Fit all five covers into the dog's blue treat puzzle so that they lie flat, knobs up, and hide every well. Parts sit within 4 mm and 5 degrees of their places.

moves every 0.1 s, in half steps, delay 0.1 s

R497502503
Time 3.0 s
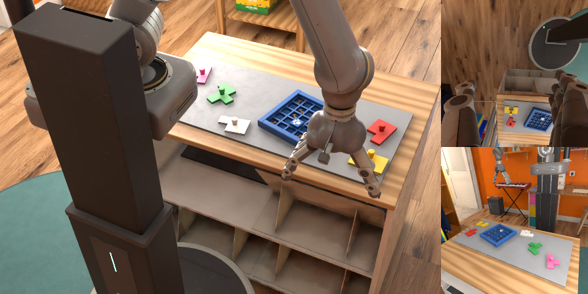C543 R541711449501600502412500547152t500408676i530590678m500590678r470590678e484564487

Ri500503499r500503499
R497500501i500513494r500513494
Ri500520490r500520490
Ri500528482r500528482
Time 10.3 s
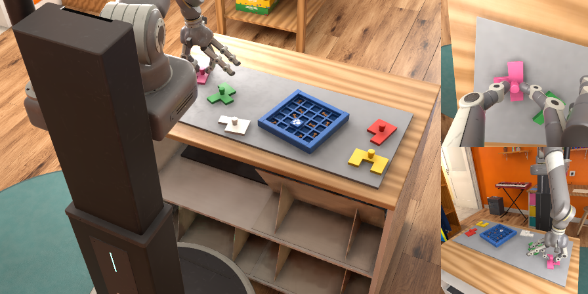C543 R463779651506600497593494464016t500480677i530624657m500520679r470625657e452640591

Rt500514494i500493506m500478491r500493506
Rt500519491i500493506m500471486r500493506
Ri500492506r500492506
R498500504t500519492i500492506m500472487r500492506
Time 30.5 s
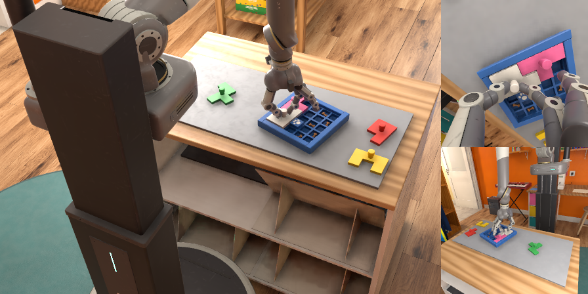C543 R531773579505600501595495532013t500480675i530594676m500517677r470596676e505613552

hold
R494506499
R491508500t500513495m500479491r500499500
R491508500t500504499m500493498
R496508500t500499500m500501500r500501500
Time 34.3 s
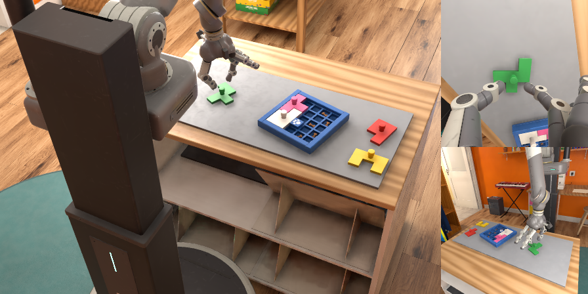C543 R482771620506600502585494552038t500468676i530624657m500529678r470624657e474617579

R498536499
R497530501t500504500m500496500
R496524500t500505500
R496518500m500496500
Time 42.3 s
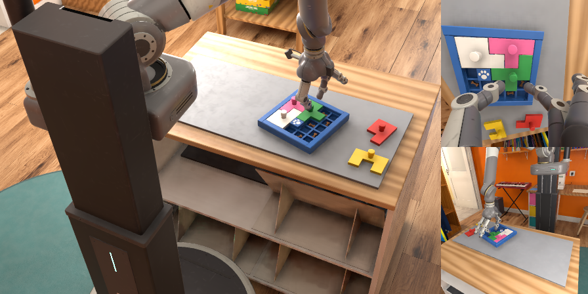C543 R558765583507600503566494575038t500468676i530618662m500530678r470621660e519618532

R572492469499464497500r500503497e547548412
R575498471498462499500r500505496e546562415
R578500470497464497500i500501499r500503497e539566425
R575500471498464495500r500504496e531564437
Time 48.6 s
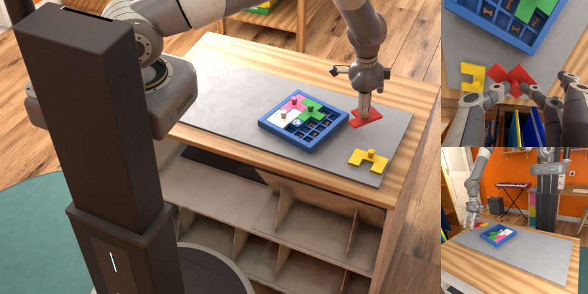C543 R585762564513599501545493589013t500481675i530594677m500517677r470595676e522617525

R406504494497566501500
R409504493497564501500
R410504494497564501500
R412504495497564501500
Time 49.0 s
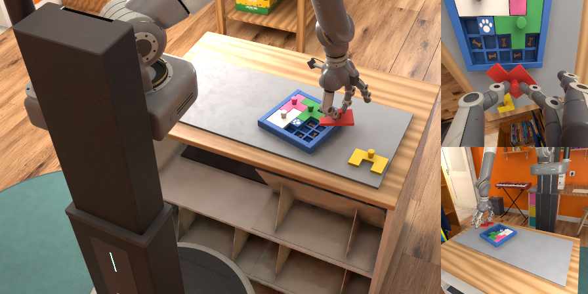C543 R565762562512599495582493556013t500481675i530594677m500517677r470595676e511608539

R411504496498562499500
R416512496498558499500
R428522498497550501500
R456534500497530501500
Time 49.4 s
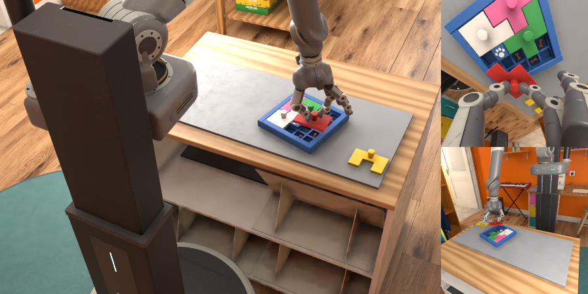C543 R547763561508599490599493513013t500481675i530594677m500517677r470595676e502606552

R484540501
R495528502499500502500
hold
hold
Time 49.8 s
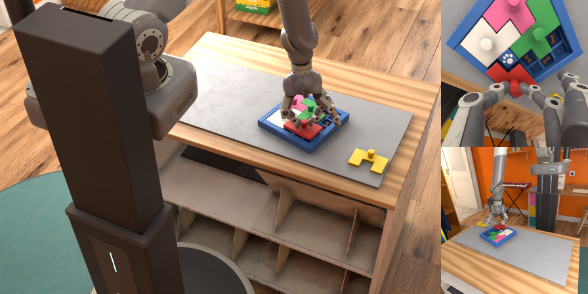C543 R544770561507599488600494504013t500481675i530594677m500517677r470595676e502610554

hold
hold
hold
hold
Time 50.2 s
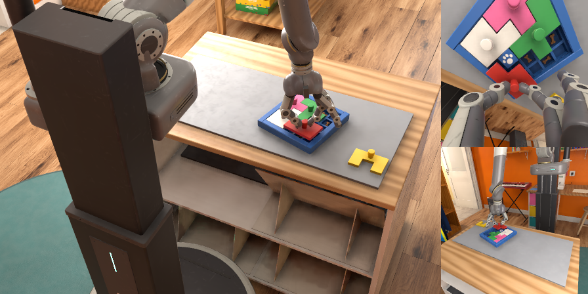C543 R544769561506599488600494505013t500481675i530594677m500517677r470595676e502610554

R495504502
hold
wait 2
R494506504501500498500
R496508505
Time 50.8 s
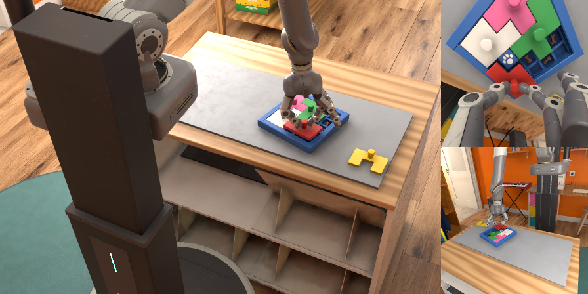C543 R544770561507599488600494505013t500481675i530594677m500517677r470595676e502611555

R497510503501500498500
R497512503
R495512502
R495510502
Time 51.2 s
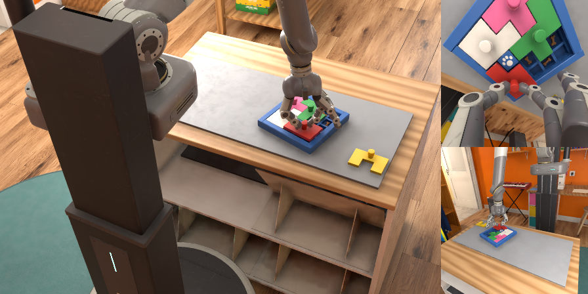C543 R544772561508599489600493505013t500481675i530594677m500517677r470595676e502612556

R495510502
R495510502
hold
hold
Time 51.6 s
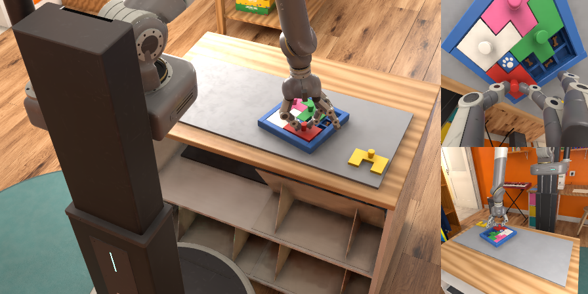C543 R544773561508599489600493505013t500481675i530594677m500517677r470595676e502613556

hold
R495506502
R497508503500502500500t500513495m500480492
R497508503t500505499m500493498
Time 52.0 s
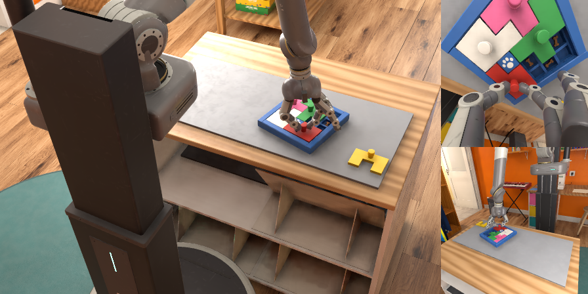C543 R543774561508599489600493504013t500481675i530594677m500517677r470595676e502614556

R497506503t500499500m500501500
Rt500498500m500502500
Rt500497500m500503500
Rt500496500m500503500
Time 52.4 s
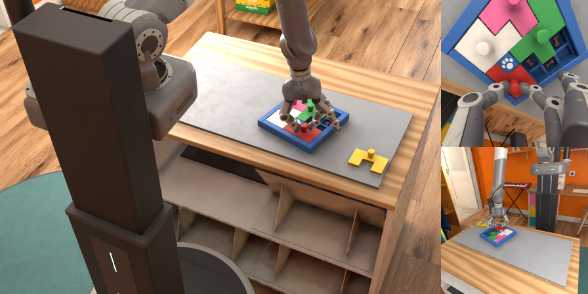C543 R544774561508599489600493504018t500478675i530594677m500520678r470595676e503614556

R497500501t500489500i500515492m500510500r500514493
R496482500t500491500i500520488m500509500r500520489
R501464498500498500500i500521487r500522486
R522456486502494501500i500516489r500515489
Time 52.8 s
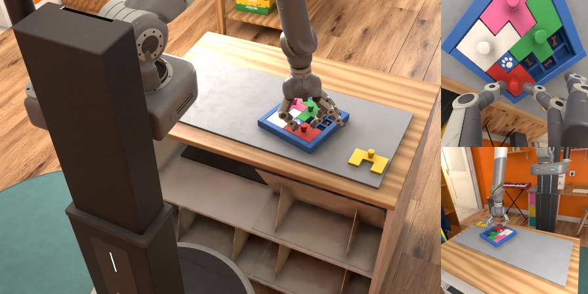C543 R544770561508599490600493504036t500470675i530612667m500529678r470613667e502611555

R551458471502492501500i500512491r500511491
R573474457504490502500r500507494
R582492452504486502500i500504496
R586502452504486502500e590540368
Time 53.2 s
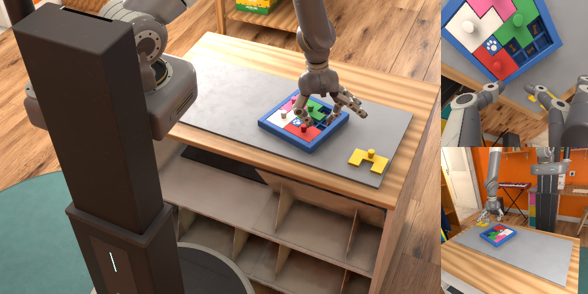C543 R559764552508599493599493513038t500469675i530623658m500530678r470623658e511607540

R586504452505486503500r500501499e584548367
R584504451506486501500e573556375
R583504455506486501500
R575510458504488500500
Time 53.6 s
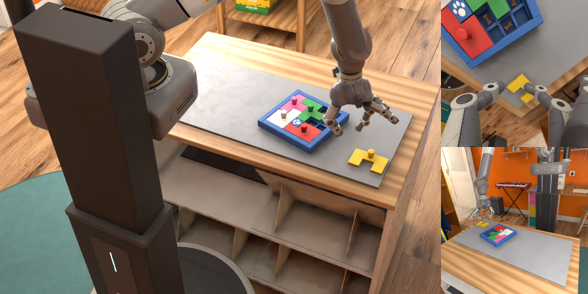C543 R579764541507600498597494523038t500469675i530624657m500530678r470624657e522612519

R564518461504490500500
R542528475502492501500
R521532488
R504522500501498498500
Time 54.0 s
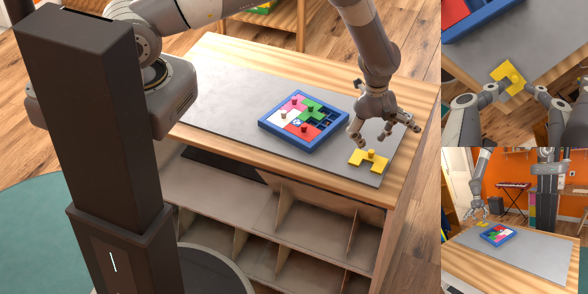C543 R590769535506600500596495529038t500469675i530624657m500530678r470624657e526621510

hold
hold
hold
hold
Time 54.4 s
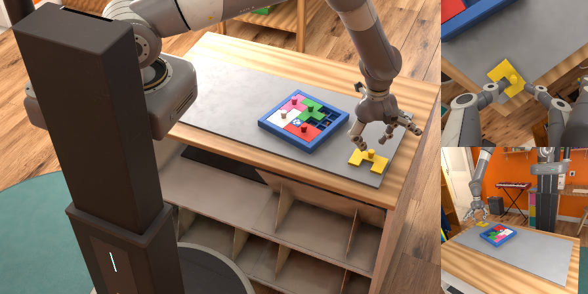C543 R590770535506600500596494529038t500469675i530624657m500530678r470624657e527622510

hold
R497500503
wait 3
R497518503
R496532500
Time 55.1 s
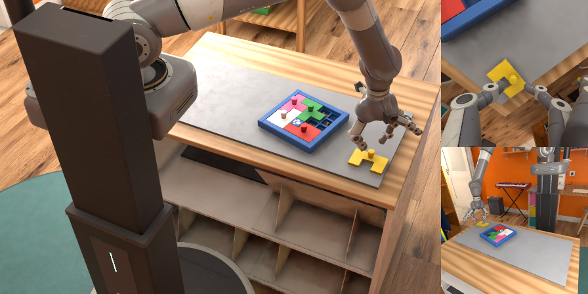C543 R590770535507600500596494529038t500469675i530624657m500530678r470624657e527623510

R495536502
R497530503t500503500m500497500
R496522505t500504500m500496500
R496516505500500500500
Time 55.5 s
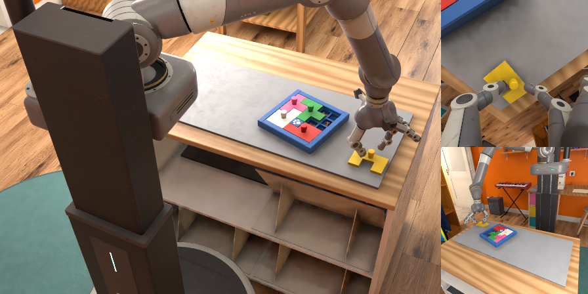C543 R590778535506600500596494529034t500470675i530624657m500528678r470624657e528629511

R498508504t500504501m500496501
Rt500504501m500496501
R495502502t500504500m500496500
Rt500505500m500494500
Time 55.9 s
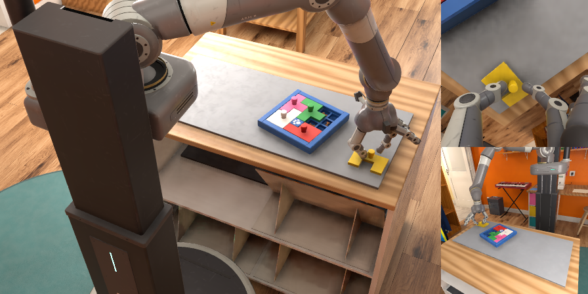C543 R591779535506600501596494529027t500474676i530624657m500524678r470624657e528630511

Rt500505500m500494500
Rt500505500m500495500
Rt500505500m500494500
Rt500503499m500495498
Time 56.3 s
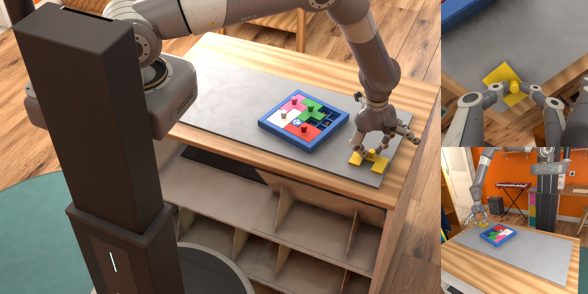C543 R590779535506600501596494529016t500479676i530624657m500518679r470624657e528630511

Rt500509496i500496504m500484493r500497503
Rt500516493i500493506m500474488r500494505
R495496502t500519492i500493506m500472486r500492506
R495490502i500492506m500472486r500492506
R497478503i500492506r500492506
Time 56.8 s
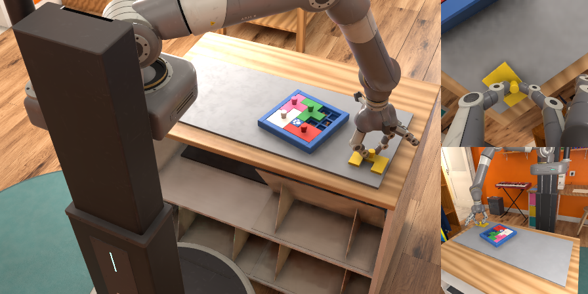C543 R590778535506600501596494529013t500480675i530618662m500517678r470618662e528629511

R497466503i500492506m500472487r500492505
R495456502i500492505r500492505
R495454502i500492505r500492505
R497470503i500492505r500493504
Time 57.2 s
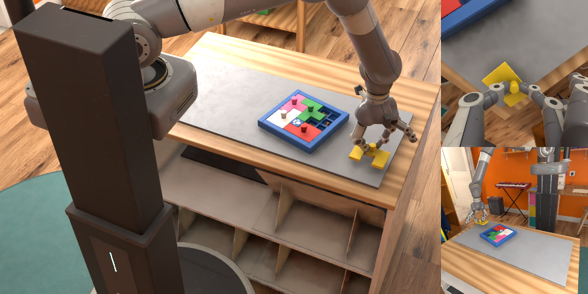C543 R590770535506600501596494529013t500480675i530609669m500516678r470609668e526621510

Ri500492505r500493504
Ri500492504r500493504
hold
Rr500494503
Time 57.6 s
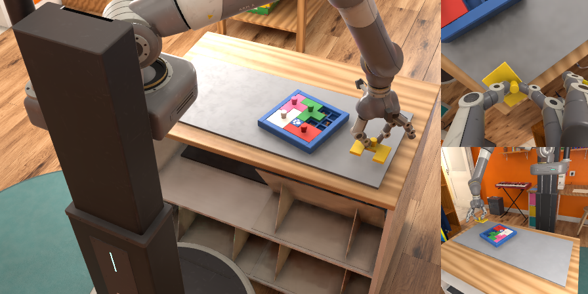C543 R590768535506600501596494529013t500480675i530599675m500516678r470600673e526620510

Ri500497501r500495503
hold
R497500501
hold
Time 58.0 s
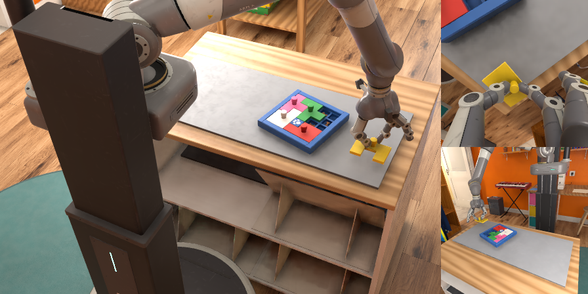C543 R590768535506600501596494529013t500480675i530595676m500516678r470595676e526620510

hold
hold
R488488512498514499500
R479476526498532499500
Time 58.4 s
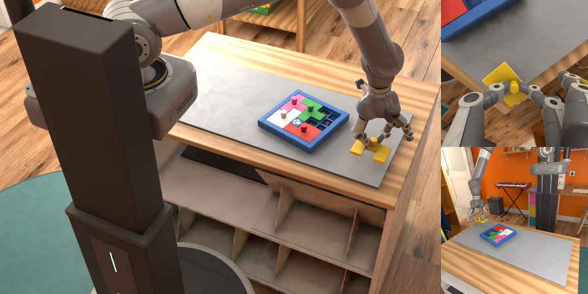C543 R590766535506600500597494524013t500480675i530595676m500516678r470595677e526619511

R470478541500546500500
R465488548500556500500e499518526
R461494550498562499500e497520534
R461494550498562499500e496522538
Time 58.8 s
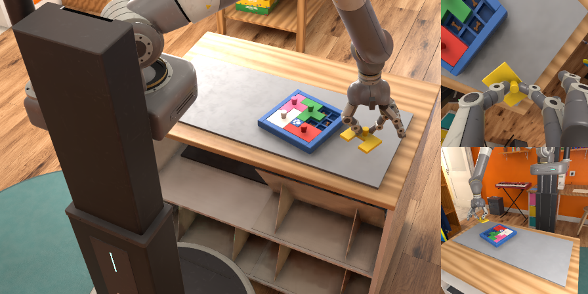C543 R582762545506600497597494477013t500480675i530595676m500516678r470595677e521614523

R461498550498562499500
R460502548499562502500
R460504548500562500500
R461504546498562499500
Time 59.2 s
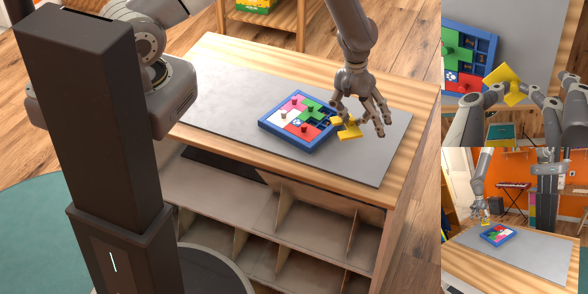C543 R575762554504600495579494439013t500480675i530595676m500516678r470595677e515613537

R461502546498562499500
R465502548500562500500
R465504548500562500500
R465506548500560500500
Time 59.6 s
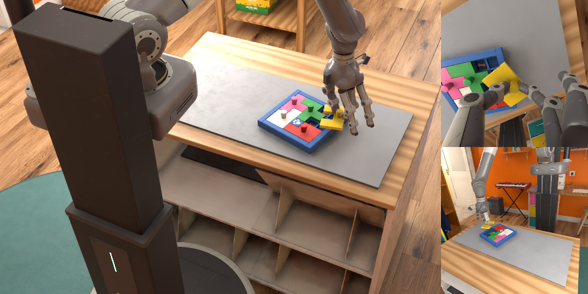C543 R568763565501600494541494409013t500480675i530595676m500516678r470595677e508614549

R466514546498554499500
R473524540498546499500e514550509
R483534523500526500500e528552491
R495536506500508500500
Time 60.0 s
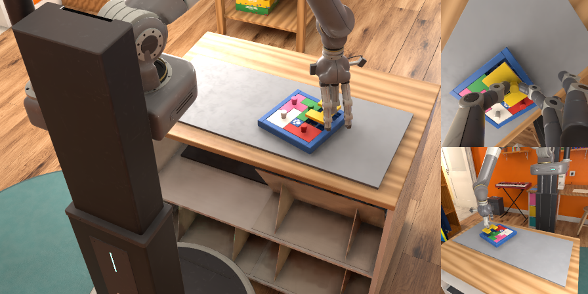C543 R562767573499600493508494401013t500480675i530595676m500516678r470595677e504620557

R496524498
hold
R497500503
hold
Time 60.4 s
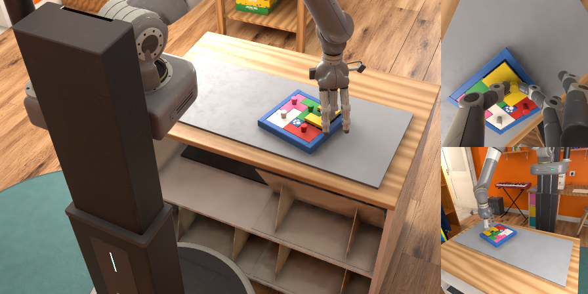C543 R562770573499600493508493401013t500480675i530595676m500516678r470595677e505622557

hold
R497504501502500501500
R498506499
R501508498503500499500
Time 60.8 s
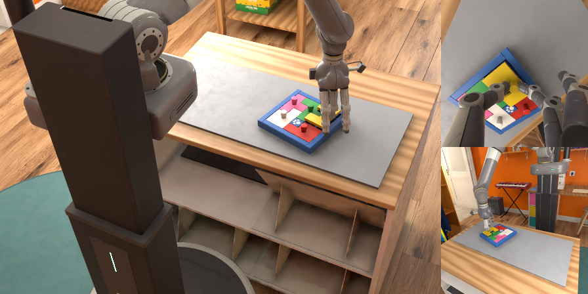C543 R562771573498600494508494400013t500480675i530595676m500516678r470595677e506623557

R500510500
R497510501
R495508502
R496508500
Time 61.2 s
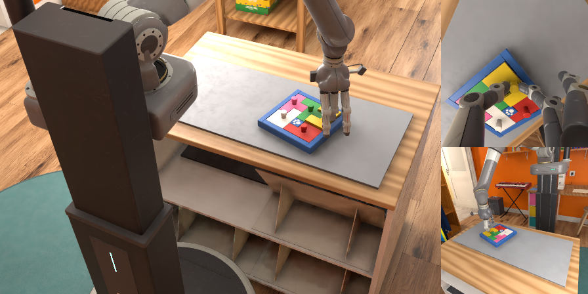C543 R563772573499600495508495400013t500480675i530595676m500516678r470595677e506624556

R496510500
hold
hold
hold
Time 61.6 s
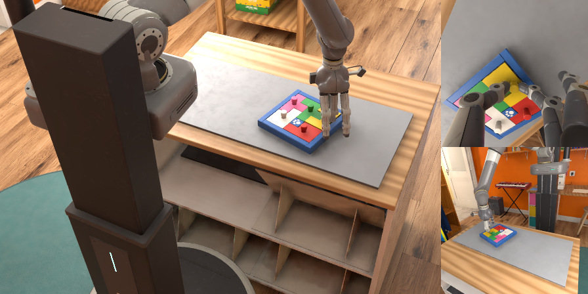C543 R563774573499600495508495400013t500480675i530595676m500516678r470595677e506625556

R497502501
R497502501
hold
R497504501
Rt500510497m500486495
R497506501t500501500m500499500
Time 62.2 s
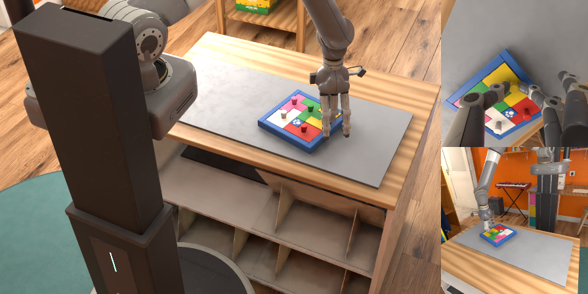C543 R563774573499600495508495400013t500480675i530595676m500517678r470595677e507625556

Rt500498500m500501500
Rt500497500m500502500
Rt500496499m500503499
Rt500492500i500508496m500508500r500509496
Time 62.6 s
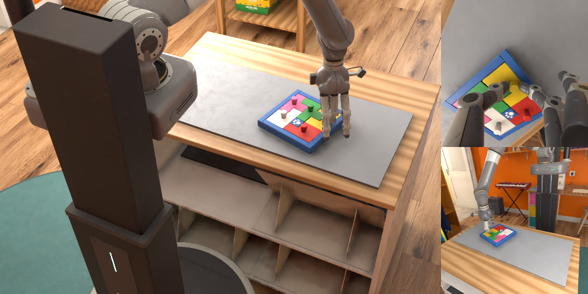C543 R563774573499600495508495400020t500476676i530595676m500520678r470595676e507625556

R497492503t500491500i500519490m500511500r500517491
R497476503i500520488m500509500r500521487
R495456502i500516489r500519487
R492436503i500511492
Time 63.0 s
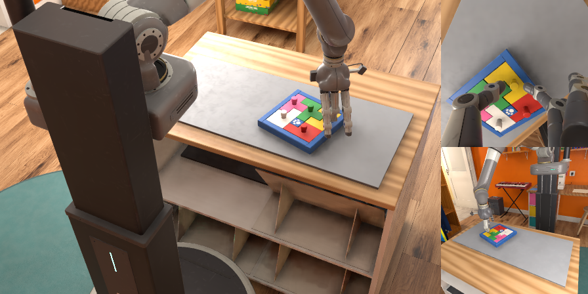C543 R563767573499600495508496400038t500468676i530616664m500530678r470618663e505621556

R490420502i500509492r500509493
R488414497i500506495
R478418490i500504497r500503497
R461428480e506448454
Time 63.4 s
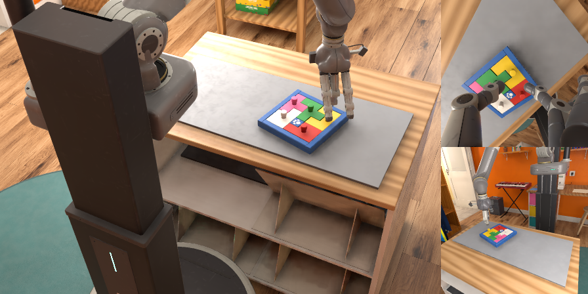C543 R560750572499600496508496400039t500468676i530624658m500530678r470623659e499604554

R446448468
R438474462r500504496
R437492464
R447498471
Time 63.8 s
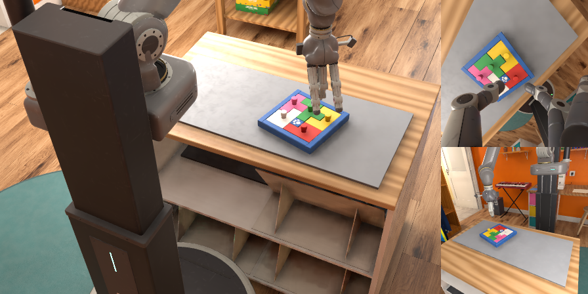C543 R548743564499600496508496400039t500468676i530625657m500530678r470622660e493592549

R465500481
R482502492
hold
hold
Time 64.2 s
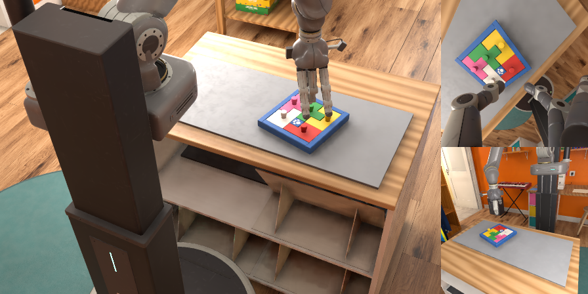C543 R544742561499600495508496400039t500468676i530625657m500530678r470622660e492590549

hold
R497502503
R496504505
hold
hold
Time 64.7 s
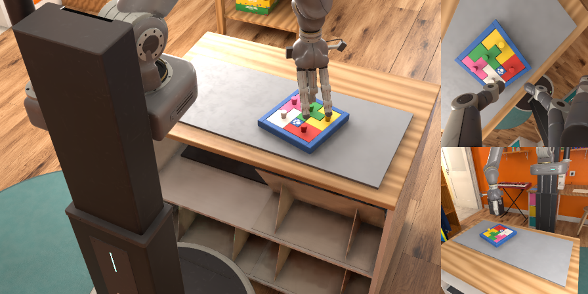C543 R543743562499600495508495400039t500468676i530625657m500530678r470622660e492590549

hold
hold
hold
hold
